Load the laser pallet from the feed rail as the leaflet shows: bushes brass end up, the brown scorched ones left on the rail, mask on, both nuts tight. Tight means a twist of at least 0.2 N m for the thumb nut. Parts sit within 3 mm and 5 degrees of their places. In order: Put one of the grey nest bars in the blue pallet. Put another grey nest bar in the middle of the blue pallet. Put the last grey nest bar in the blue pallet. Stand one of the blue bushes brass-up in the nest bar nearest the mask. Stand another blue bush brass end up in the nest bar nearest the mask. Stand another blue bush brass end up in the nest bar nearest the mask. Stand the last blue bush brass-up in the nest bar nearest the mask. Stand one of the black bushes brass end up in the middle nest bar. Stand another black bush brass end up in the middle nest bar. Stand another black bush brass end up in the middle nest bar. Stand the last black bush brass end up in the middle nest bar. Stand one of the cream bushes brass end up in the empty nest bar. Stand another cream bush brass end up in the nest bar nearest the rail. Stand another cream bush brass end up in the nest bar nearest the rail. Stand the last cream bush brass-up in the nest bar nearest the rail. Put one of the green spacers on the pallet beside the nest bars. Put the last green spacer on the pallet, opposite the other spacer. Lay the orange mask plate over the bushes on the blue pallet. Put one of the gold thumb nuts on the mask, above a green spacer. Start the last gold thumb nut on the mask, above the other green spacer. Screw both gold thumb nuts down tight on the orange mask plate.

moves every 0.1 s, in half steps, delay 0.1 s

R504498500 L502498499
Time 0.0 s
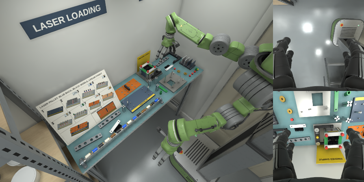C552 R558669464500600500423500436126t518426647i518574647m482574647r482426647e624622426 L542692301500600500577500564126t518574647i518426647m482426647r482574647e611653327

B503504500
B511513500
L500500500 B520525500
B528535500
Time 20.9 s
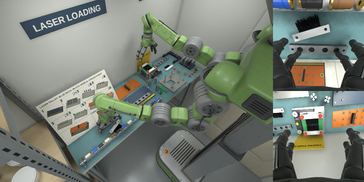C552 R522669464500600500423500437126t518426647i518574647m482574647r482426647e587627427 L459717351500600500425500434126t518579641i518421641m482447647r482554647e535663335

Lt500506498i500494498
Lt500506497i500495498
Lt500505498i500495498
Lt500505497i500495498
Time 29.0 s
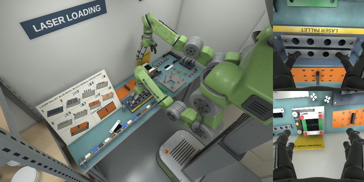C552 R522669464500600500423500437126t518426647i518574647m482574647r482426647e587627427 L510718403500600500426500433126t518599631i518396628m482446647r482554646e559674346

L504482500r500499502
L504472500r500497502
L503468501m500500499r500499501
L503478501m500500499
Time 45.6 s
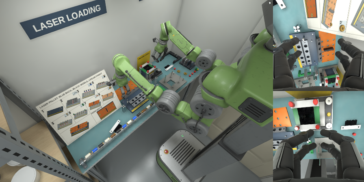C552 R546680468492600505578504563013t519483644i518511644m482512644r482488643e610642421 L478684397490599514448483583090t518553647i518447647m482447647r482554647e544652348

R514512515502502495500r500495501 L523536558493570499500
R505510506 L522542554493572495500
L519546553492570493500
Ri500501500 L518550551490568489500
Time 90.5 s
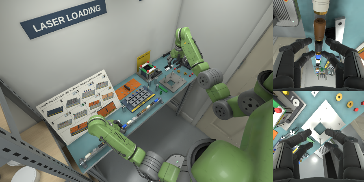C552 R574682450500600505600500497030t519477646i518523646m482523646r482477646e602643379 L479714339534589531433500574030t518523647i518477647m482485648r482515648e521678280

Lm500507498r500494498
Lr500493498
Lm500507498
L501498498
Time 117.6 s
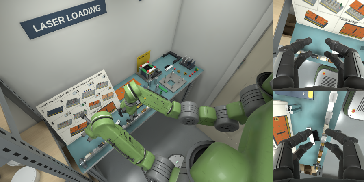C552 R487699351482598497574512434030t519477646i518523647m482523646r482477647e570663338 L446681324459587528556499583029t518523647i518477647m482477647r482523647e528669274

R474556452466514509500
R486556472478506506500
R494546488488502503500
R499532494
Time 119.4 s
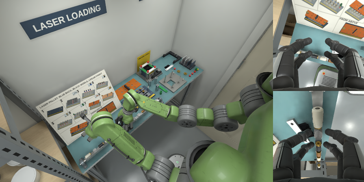C552 R481714341475594477567500426030t519477646i518523647m482519647r482482648e570672338 L446681324459587528556499583029t518523647i518477647m482477647r482523647e528669274

Rm500496500r500505499
Rm500495499r500505499
Rm500495499r500505499
Rm500494499r500505499
Rr500506498
R503498500m500493498r500507498
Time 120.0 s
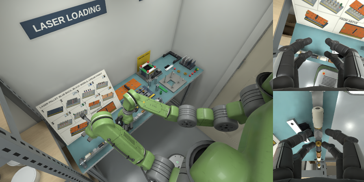C552 R481714341475594477567500426030t519477646i518523647m482515648r482484648e570672338 L446681324459587528556499583029t518523647i518477647m482477647r482523647e528669274

R503492500
R503482500
R505468506504496498500
R509460517509494494500
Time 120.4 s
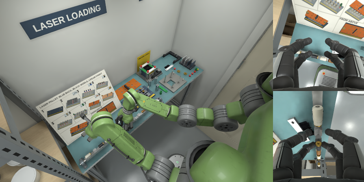C552 R481711341475594477568500427030t519477646i518523647m482514648r482485648e570672338 L446681324459587528556499583029t518523647i518477647m482477647r482523647e528669274

R516462535518488486500
R523468553529482479500
R527478566537476475500
R533486575543472473500
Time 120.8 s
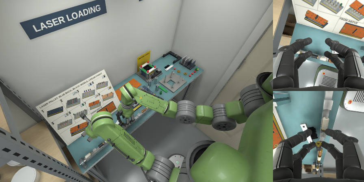C552 R485704351488599491576503435030t519477646i518523647m482514648r482485648e566663339 L446681324459587528556499583029t518523647i518477647m482477647r482523647e528669274

R536490578546470472500
R536492578549468472500
R538494579551468473500
R538496579551470476500
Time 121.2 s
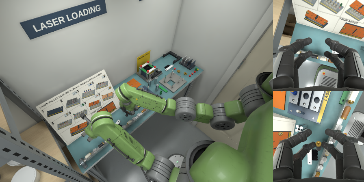C552 R493702369506597525589506456030t519477646i518523647m482514648r482485648e564655338 L446681324459587528556499583029t518523647i518477647m482477647r482523647e528669274

R539498580551470479500
R539498580551470479500
R541498582555472481500
R541500582555474484500
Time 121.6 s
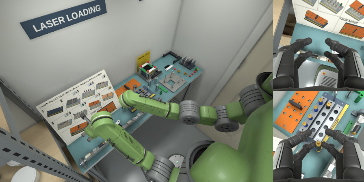C552 R501701388511579560598503479030t519477646i518523647m482514648r482485648e569659336 L446681324459587528556499583029t518523647i518477647m482477647r482523647e528669274

R540504576553478487500
R535508570548480489500
R529516557540484493500
R523522545532488497500
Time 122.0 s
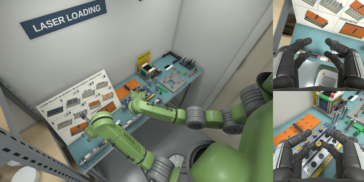C552 R508702405505552585600499495030t519477646i518523647m482514648r482485648e579670335 L446681324459587528556499583029t518523647i518477647m482477647r482523647e528669274

R515524527521492499500
R509522512510496500500
R505514504504498501500
hold
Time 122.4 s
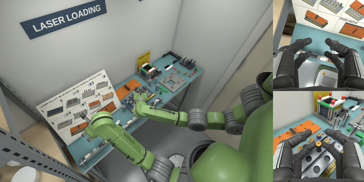C552 R511707410501541591600498499030t519477646i518523647m482514648r482485648e585677335 L446681324459587528556499583029t518523647i518477647m482477647r482523647e528669274

hold
hold
R504502501497500500500
R504504501496500502500
R504506501
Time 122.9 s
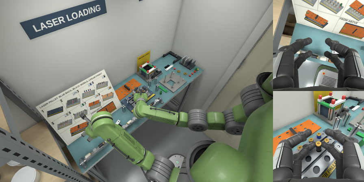C552 R511707410501541591600498500030t519477646i518523647m482514648r482485648e585677335 L446681324459587528556499583029t518523647i518477647m482477647r482523647e528669274

R504510501499500502500
R504514498
R504516498
R503514500
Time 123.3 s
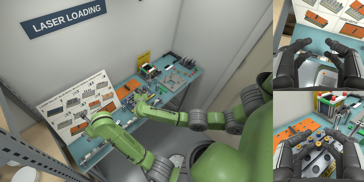C552 R511710410501542591600499500030t519477646i518523647m482514648r482485648e586678335 L446681324459587528556499583029t518523647i518477647m482477647r482523647e528669274

R502510501
hold
hold
Rm500498499r500503499 L516502495500490497500
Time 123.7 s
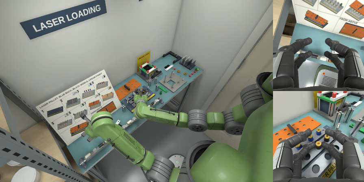C552 R511712410501542591600499500030t519477646i518523647m482514648r482486648e585679335 L446681324459587528556499583029t518523647i518477647m482477647r482523647e528669274

R503498500m500499500r500501500 L530506490501478496500
Rt500499500i500501500m500501500r500499500 L530506493504464491500
Rt500498500i500502500m500501500r500499500 L524506495505452486500
Rt500497500i500503500m500502500r500498500 L517508498507440485500
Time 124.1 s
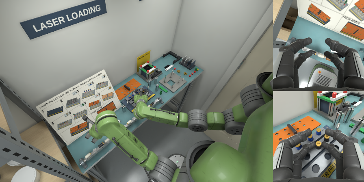C552 R511712410501542591600499500030t519477646i518523647m482515648r482485648e585679335 L450682322458588523542496591029t518523647i518477647m482477647r482523647e531670274

R502494501t500498500i500502500r500498500 L511510498509432484500
R502486501t500501500i500499500 L507508500512428484500
R504478501t500502500i500498500m500505499r500495499 L506506502514428485500
R512468504497500500500t500503500i500497500m500507499r500494499 L506506499515428487500
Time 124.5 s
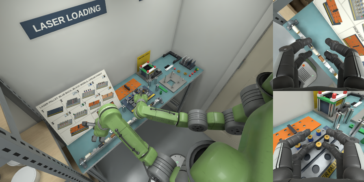C552 R511711410500542591600499500035t519475646i518526647m482516648r482483648e585678335 L452685322461592509492487599029t518523647i518477647m482477647r482523647e529669277

R525458514494500501500t500501500 L506508499515428487500
R548454529490500500500i500499500 L504508501514428488500
R570456546483500499500 L502506501516428489500
R591458562477500500500 L503506500519428492500
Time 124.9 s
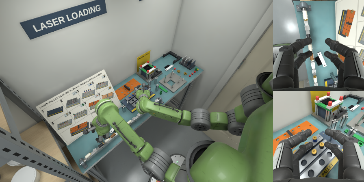C552 R516703414500546589600499500030t519477646i518523647m482523647r482477647e590677336 L453687321468595500440480577029t518523647i518477647m482477647r482523647e525667281

R605460570477500500500 L503508500518430493500e487500507
R609460571476500499500e529486512 L503508500519430495500e492494504
R609460571474500501500e516494515 L501508498521428496500e496492499
R609460571474500501500e514498518 L502512497520428497500e500498497
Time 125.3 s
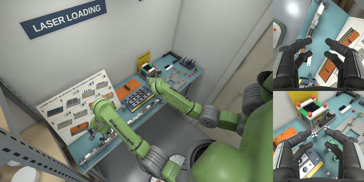C552 R538694428500561579600499501030t519477646i518523647m482523647r482477647e602674340 L453689322474597498408476531029t518523647i518477647m482477647r482523647e522667283

R608456570474500501500 L502508497520428500500e500506497
R607454571476500499500e516456545 L502510497520428500500
R605456570477500500500e512456557 L504510498522428501500
R600460564478500499500e505482534 L504512498519428505500e509514494
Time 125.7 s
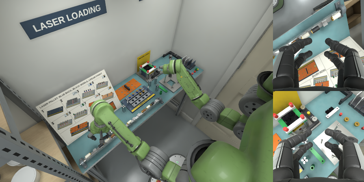C552 R561686444498575566600500502030t519477646i518523647m482523647r482477647e607669348 L453691321477597499406477474029t518523647i518477647m482477647r482523647e522668282

R591466559481500498500e510462563 L504512498518428506500
R577476551483502499500e512454554 L505510496518428509500
R561490539486502499500e510470543 L508516496518428509500e504520501
R540504523 L507516498516428509500
